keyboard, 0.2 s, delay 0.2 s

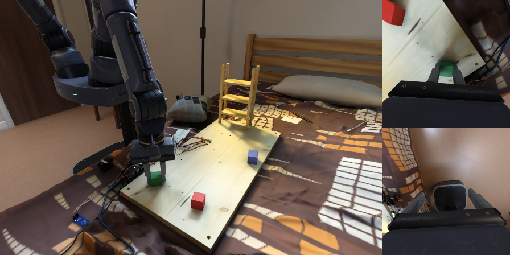R -693 121 642, 0 100 0, -82 0 57, 110. L -105 389 449, 0 100 0, -99 0 -15, 29. Camera 425, -1 45 89, 100 1 0

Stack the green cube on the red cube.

L> d4 r15 s3 e2 x5
